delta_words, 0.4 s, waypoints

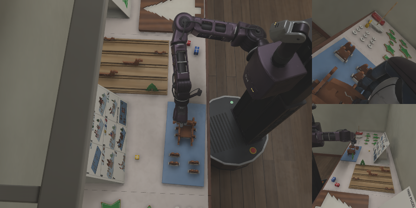R 131 1340 443, 3 100 -3, -6 -3 -100, 4, tips 13 31 104, 20 47 105, 5 48 105, -9 36 47, -18 35 43. Base. Camera 1485, 0 93 37, 100 0 0

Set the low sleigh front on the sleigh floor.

R right 17 down 26 near 54 tipnear 1 close 4t501507498i498496499m500497498r500500500l500500500 B500500500
